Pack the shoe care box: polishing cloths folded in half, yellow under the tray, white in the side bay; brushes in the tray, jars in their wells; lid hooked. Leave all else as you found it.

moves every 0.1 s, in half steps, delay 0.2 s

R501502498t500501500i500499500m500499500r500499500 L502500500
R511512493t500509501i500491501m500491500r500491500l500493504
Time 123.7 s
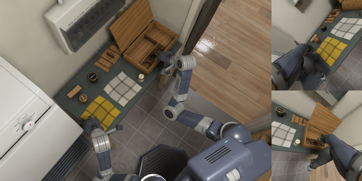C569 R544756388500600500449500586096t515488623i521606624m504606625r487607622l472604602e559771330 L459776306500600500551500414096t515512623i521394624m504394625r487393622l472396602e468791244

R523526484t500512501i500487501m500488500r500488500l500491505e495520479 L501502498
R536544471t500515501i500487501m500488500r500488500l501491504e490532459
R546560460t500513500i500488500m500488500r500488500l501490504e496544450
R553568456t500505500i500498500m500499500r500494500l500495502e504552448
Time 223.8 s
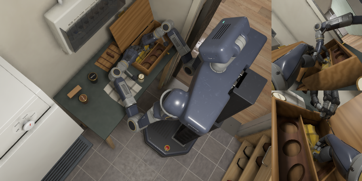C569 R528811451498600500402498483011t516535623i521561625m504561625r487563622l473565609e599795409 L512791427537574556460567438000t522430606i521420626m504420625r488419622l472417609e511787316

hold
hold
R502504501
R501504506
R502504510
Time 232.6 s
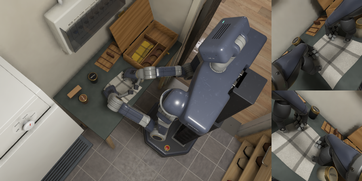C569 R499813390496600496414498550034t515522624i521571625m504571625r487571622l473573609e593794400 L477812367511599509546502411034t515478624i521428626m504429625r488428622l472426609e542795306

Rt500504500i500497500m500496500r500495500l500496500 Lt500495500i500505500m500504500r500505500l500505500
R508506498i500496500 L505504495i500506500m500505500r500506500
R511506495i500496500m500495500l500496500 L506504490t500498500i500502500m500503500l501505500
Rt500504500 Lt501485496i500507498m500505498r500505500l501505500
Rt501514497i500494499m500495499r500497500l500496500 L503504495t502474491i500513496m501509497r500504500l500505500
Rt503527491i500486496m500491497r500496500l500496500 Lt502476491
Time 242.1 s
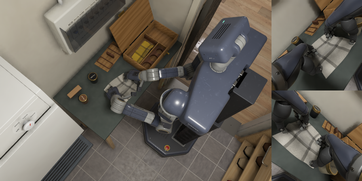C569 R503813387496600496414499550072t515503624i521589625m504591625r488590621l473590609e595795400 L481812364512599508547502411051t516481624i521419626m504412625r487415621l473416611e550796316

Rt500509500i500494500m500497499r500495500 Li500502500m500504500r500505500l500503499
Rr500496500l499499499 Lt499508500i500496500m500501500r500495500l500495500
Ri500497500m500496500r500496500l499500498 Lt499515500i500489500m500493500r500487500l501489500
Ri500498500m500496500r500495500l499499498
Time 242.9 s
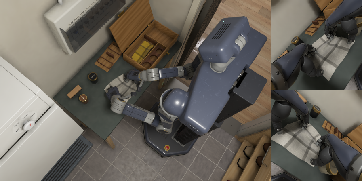C569 R503813387497600496413499550058t515510624i520582625m504586625r488580621l473581609e595795400 L481812364512599508547502412069t515495624i521411626m504411625r487411621l473410609e550796316

R500488500r500499500l500499500 L500486500
R500478500m500499500r500498500 L502478500l500498499
R502474500t500493500i501508500m500505500r500511500l500509500 L502476500
R502482500r500512500 L502482500
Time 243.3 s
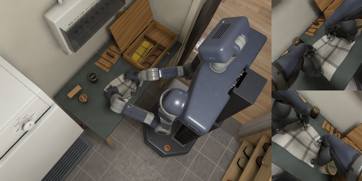C569 R503810387496600496414499550056t515511624i520581625m504584625r488578622l472580609e594794400 L481810364512599508547502412070t515496624i521411626m504411625r487410621l473411609e548796313

R500492500
Ri500502500 L500500500
R502502500
hold
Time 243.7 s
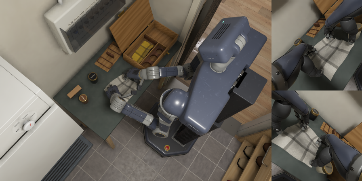C569 R503807387496600496413499550069t515505624i521589625m504589625r488589622l472589609e593794399 L481807364511599508547502412070t515496624i521411626m504411625r487410621l473412609e545796310

hold
R496502501499496502500t500504500i500495500m500496500r500496500l500496500 L498502500500494500500t500495500i500503499m500504500r500505500l499501500
R491500504497492503500t500512500i500487500m500488500r500488500l500487500 L492502502500490500500t500487500i500511499m500512500r500512500l499509500
R491500506497492503500t500512500i500487500m500488500r500488500l500487500 L490500502500488500500t500487500i500512500m500512500r500512500
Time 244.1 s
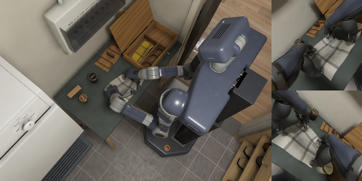C569 R502807387496600496413498549068t515505624i521588625m504588625r488589622l473588609e593794400 L480807364512599509548502412068t515495624i521412625m504412625r487412621l473413610e545796310

R491502506497492503500t500511500i500488500m500488500r500488500l500489500 L488500501500488500500t500488500i500512500m500512500r500511500l500506499
R491502506497492503500t500510500i500495500m500490500r500495500 L490500500502488500500t501497500i500502500m500501500r500505500l500503499
R491502506494492501500t500508500i500495500m500495500r500495500 L490502502501488498500i500502500m500502500l500501500
R492502508495492503500t500503500m500497500r500496500 L490502502500488498500t501500500r500501500l500503500
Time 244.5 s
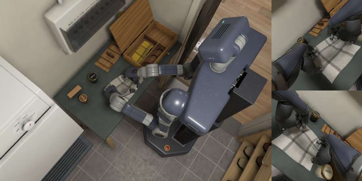C569 R500807388495600493410498544040t515518625i521573625m504574625r488575622l473573609e593794400 L478807365511599510555502416041t515481624i521426625m504425625r487425621l473422610e545796310

R491500506497494503500i500499500 L490502502500490500500t500491499i500506500m500504500
R497500503499496502500t500507498i500496499m500497499 Lt500498500i500501500m500501500r500501500
Rt500504499i500498500m500499500 L500502500500498500500t500492499i500504500m500503500
R502502500t500508499i500496500m500499500 Lt499502500i500499500m500501500
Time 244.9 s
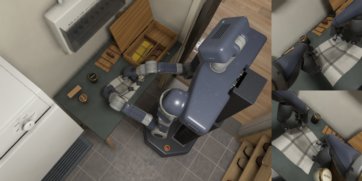C569 R498807389494599490408498540031t515523625i521570625m504570625r488570622l473572609e593794401 L476807365511599511561502421034t516477624i521428625m504427625r487427621l473425610e544796310

Rt500497501i500501501m500501501
Ri500502500 Lm500499500
Lt500502501
R502504500 L502502500
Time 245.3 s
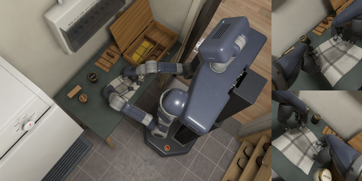C569 R498807389493599490408498539027t515526624i521568625m504569626r488570622l473572609e593794401 L476807365512599511561502421035t515478624i521428625m504428625r488427621l473425610e544796310

R502508500 L502508501500500502500
R500514500 L504512501502500501500
R500516500500500502500 L505516503502500501500
R502516500 L504518501503500503500
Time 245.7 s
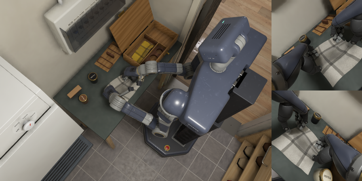C569 R498809389493599490408498539029t515525624i521569625m504569626r488570622l473572609e594794401 L476808366511599512561503421037t515479625i521428625m504427625r488427621l473425610e546796312

R502518500500500502500 L504518499
R502516501 L502516500
R502512501 L502514500
R502506500 L502508500
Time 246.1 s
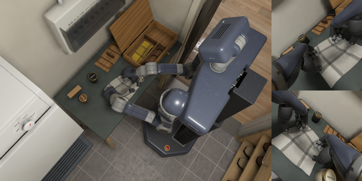C569 R498812389492599490408497539029t515525624i521569625m504569626r488570622l473572609e596795401 L476812366510599513561505421037t515479625i521428625m504427625r488427621l473425610e551796317

R502504500 L502504500
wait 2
Rt500505500i500496500m500495500r500495500l500495500 Lt500494500i500504500m500505500r500505500l500504500
hold
Rt500505500i500496500m500494500r500495500l500495500 Li500504500m500505500r500505500l500504500
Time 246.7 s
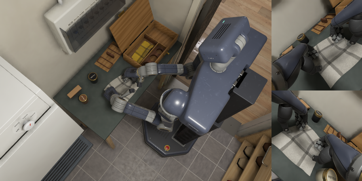C569 R498812389492599490408496539029t515525624i521569625m504569625r488570622l473572609e596795401 L476812366509599513561504421036t515478625i521428625m504428625r488427621l473425610e552796318

R502504500500500500500t500505500i500496500m500494499r500495500l500495500 Lt500496499i500504500m500505500r500505500l500505500
Ri500496500m500494499r500495500l500495500 Lt500498499i500504500m500505500r500505500l500505500
Rt500505500i500496500m500494499r500495500l500495500 Li500504500m500505500r500505500l500506500
Rt500505500i500496500m500495500r500495500l500495500 Li500504500m500505500r500505500l500506500
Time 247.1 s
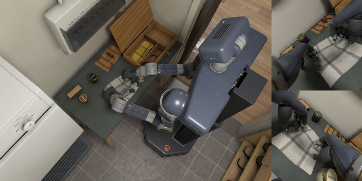C569 R498812389491599490408496539019t515530625i521564625m504565626r488564622l473565609e596795401 L477812366510599513561504421029t515477625i521433625m504434625r488433621l472431610e552796318

Rt500506500i500495500m500495500r500495500l500495500 Lt500499500i500504500m500505500r500505500l500506500
Rt500507499i500495500m500495500r500495500l500495500 Li500505500m500505500r500505500l500506500
R500504500t500507500i500495500m500494500r500495500l500495500 Li500505500m500505500r500505500l500506500
Rt500507500i500494500m500494500r500495500l500495500 Li500505500m500506500r500505500l500506500
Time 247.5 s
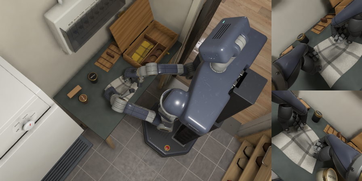C569 R498812389492599490408496539010t515535625i521560626m504559626r488557622l472559609e596795401 L477812366509599513561504421024t515477624i521438625m504440626r487440622l472439610e552796318

Rt500508499i500493499m500494499r500495500l500495500 Li500505500m500506500r500505500l500506500
Rt500507499i500492499m500493499r500495500l500495500 Li500505500m500507499r500505500l500506499
Rt500504498i499496499m500493499r500496500 Li500505500m500507499r500505500l501505499
Rt500505498i499496499m500498499 Li500505500m500508499r500505500
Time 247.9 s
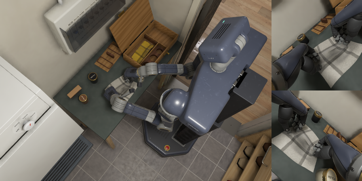C569 R498812389491599490408496539001t515539626i522555626m504554626r488550622l472552609e596795401 L476812366509599513561505421017t515477625i521445626m504444627r487447622l472447610e552796318

Rt501515496i499492497m501495498 Li500506499m500506499
Rt502524493i499490496m501494497 Lt500491499i500503499m500503498
Rt503528490i499488495m501492496 Lt501483497i500506498m500505497
Lt502477494i499508496m501506497
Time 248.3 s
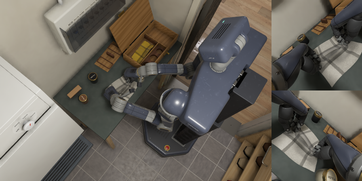C569 R498812389491599490408496539000t515538626i521551626m504553626r488547622l472549609e596795401 L476812366509599513561505421012t515476625i521450625m504449627r487452622l473451609e552796318

Lt502480493i499508496m501507497
Lt501482494
hold
hold
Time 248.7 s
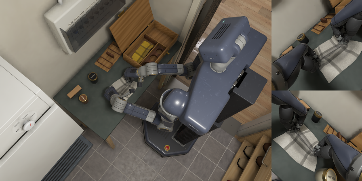C569 R498812389491599490408496539000t515539626i521551626m504552626r488547622l472549609e596795401 L477813366509599513561505421000t516466623i520452625m505453624r487453622l473451609e552796318

Lt501484495m500504498
Lt501486496i500509497m500504499
Lt500492498i500506498m500503500
Lm500503499
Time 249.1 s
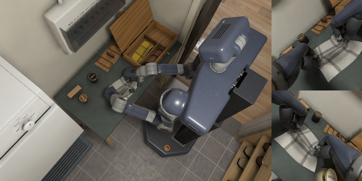C569 R498812389491599490408496539000t514539626i521551626m504552626r488547622l472549609e596795401 L477813366509599513561504421000t515465623i520452625m505454624r487453622l473451609e552796318

L500504500t500489497i499508497
Lt501486496i499508497m500503498
Lt501484495i499509496m500504498
Lt501482494i498510496
Lt502480493i498510495m500505497
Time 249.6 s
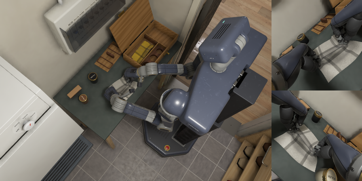C569 R498812389491599490408496539000t514539626i521551626m504552626r488547622l472549609e596795401 L477812366509599513561505421000t516466624i521453624m504454625r487453622l473451609e552796318

Lt502480493
Li500512495
R500504500 L500502500
R500500500 L500496500
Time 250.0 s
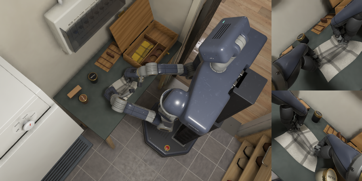C569 R498812389491599490408496539000t514539626i521551626m504552626r488547622l472549609e596795401 L477812366509599513561504421000t515465624i520452625m503454625r487453622l473451609e552796318

R500494500 L500492500i496507497
R500490500 L500490500t501489496i497503499m502504498
R500488500 L502488500t501497499i497501499m502502499
R502488500 L502486500t501498499i498503499
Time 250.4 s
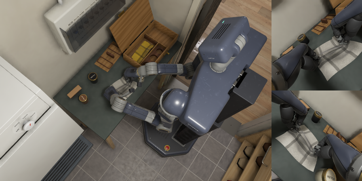C569 R498811389492599490408496539000t514539626i521551626m504551626r488547622l472549609e596795401 L476811366510599513561504421000t515459622i522456623m503454625r487453622l473451609e551796317

R502490500t503526490 L502488500
R500494500 Lt504496499
Lt504494499i499505498m500502499
Lt504491497i499507497m500503498
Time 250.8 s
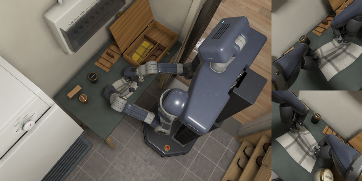C569 R498808389492599490408496539000t514540626i521551626m504551626r488547622l472549609e594795401 L476808366509599513561504421000t513460622i521454624m504454625r487453622l473451609e548796314

Lt504489496i500504498m500500498r500496500l500496500
Lt504487495i500505497m500501497
Lt504489496i499505497m501501498r500496500l499496501
L502500501t503499499i499497500m500494500r500492501l499492501
L503498503t502513502i501482503m500486501r500486501l499485501
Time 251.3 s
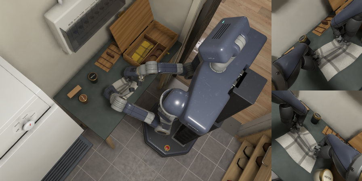C569 R498808389492599490408496539000t514540626i521551626m504551626r488547622l472549609e594795401 L476808366510599513561504421000t513457622i521453624m504451624r487449622l473448609e548796314

L501498504500500498500t502520503i501476502m500481502r500484500l500485500
L501500504t501518502i500481500m500486500r500490499
Li499492499m500490500r500491499l501492499
Lr500495500
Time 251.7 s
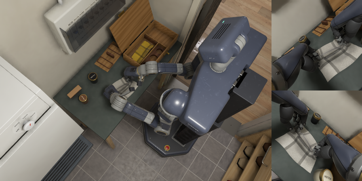C569 R498808389492599490408496539000t514540626i521551626m504551626r488547622l472549609e594795401 L477808366510599513561504421016t515468624i522437627m504438626r487436622l472434610e547796313

hold
hold
L502508500
L502514500
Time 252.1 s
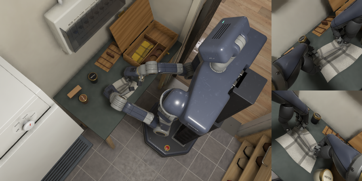C569 R498808389492599490408496539000t514540626i521551626m504551626r488547622l472549609e594795401 L477808367511599513561504421035t515478624i521428626m504428625r487428622l473426609e547796313

L502516500
L502516500
L502516500
L500514498
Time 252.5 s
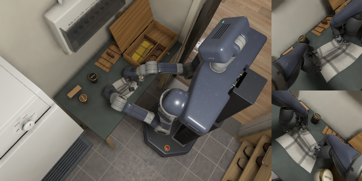C569 R498808389492599490408496539000t514540626i521551626m504551626r488547622l472549609e594795401 L477810367511599513561504421035t515478624i521428626m504428625r487428622l473426609e549796315

hold
L502504500
L502502500
hold
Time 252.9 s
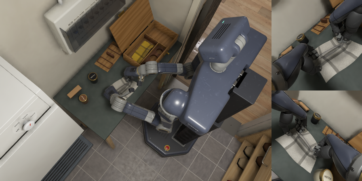C569 R498808389492599490408496539000t514540626i521551626m504551626r488547622l472549609e594795401 L477812367511599513561504421035t515478624i521428626m504428625r487428622l473426609e551796317

Lt500496501i500505500m500505500r500505500l500505500
Li500506500
Lt500495500i500506500m500506500r500506500l500505500
Lt500493500i500506500m500506500r500506500l500505500
